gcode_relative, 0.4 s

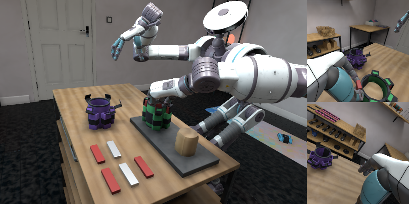R 732 19 259, 0 0 -100, 100 0 0, 119, tips 21 -13 152, 30 130 154, 6 130 155. L 685 381 149, -18 -54 -82, -95 32 0, 7, tips 21 -39 153, 23 -79 154, 9 -55 79. Camera 980 1054 463, -34 -86 -39, -94 33 10

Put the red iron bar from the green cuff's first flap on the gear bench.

T1 G91 G1 X0.0 Y-0.1 Z0.0
T2 G91 G1 X-0.3 Y0.6 Z57.5 A0.0 B0.0 C0.0 S0.0
